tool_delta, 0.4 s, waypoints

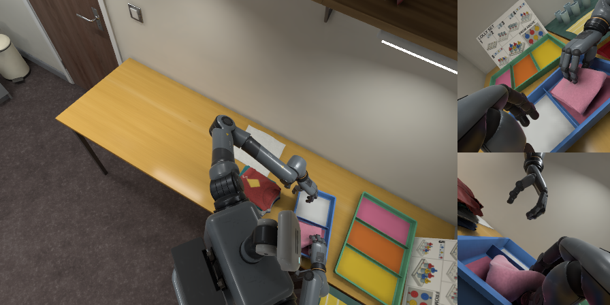R 550 1255 259, 17 77 61, 20 -63 75, 10, tips 17 33 124, 25 59 125, 6 59 125, -13 52 121. L 484 1143 446, 0 100 0, -90 0 44, 55, tips 16 -11 124, 27 -82 125, 6 -83 125, -16 -83 121. Base. Camera 2115, 10 86 50, 99 -11 0

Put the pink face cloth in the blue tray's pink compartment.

R502505508497501500490t500504499i500498499m500499500r500500500 L500500500500500500501t500500500i500500500m500500500r500500500 B500500500
